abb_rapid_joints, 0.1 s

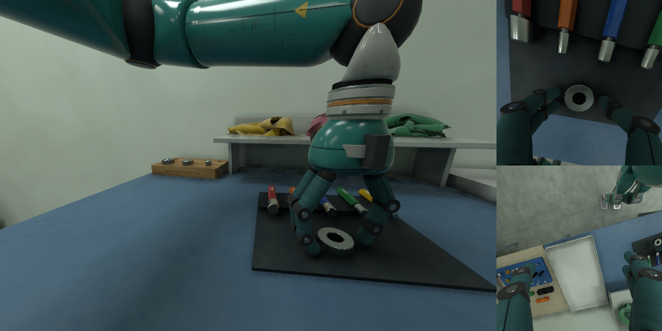R joints 146 21 78 88 53 115 -3, 332 -464 1255, 0 0 -100, 0 100 0, 126, tips 0 -75 146, 12 74 147, -12 74 147. L joints 106 40 -81 109 -90 82 28, 407 8 874, 0 0 -100, 45 -89 0, 56, tips 0 37 146, 12 -36 147, -12 -36 147. Torso joints 431. Base. Head 24 14. Camera 188 38 1016, 88 40 -25, 41 -91 0
T_ROB_R: MoveAbsJ [145.8,21.1,77.8,87.5,52.6,115.1,-2.8], vmax, fine, tool0;
T_ROB_R: g_MoveTo 126.1;
T_ROB_R: Set_thumb [0.0,-74.9,145.6];
T_ROB_R: Set_index [11.5,73.6,146.7];
T_ROB_R: Set_middle [-11.5,73.6,146.7];
T_ROB_L: MoveAbsJ [106.3,40.4,-80.8,109.1,-90.2,82.1,28.5], vmax, fine, tool0;
T_ROB_L: g_MoveTo 56.3;
T_ROB_L: Set_thumb [0.0,37.4,145.7];
T_ROB_L: Set_index [11.5,-36.0,146.8];
T_ROB_L: Set_middle [-11.5,-36.1,146.6];
Set_torso [430.6];
Set_base [0.0,0.0,0.0];
Set_head [24.1,14.2];

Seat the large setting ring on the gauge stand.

T_ROB_L: g_MoveTo 48.0;
T_ROB_L: Set_thumb [0.0,32.5,145.6];
T_ROB_L: Set_index [11.5,-31.1,146.8];
T_ROB_L: Set_middle [-11.5,-31.2,146.5];
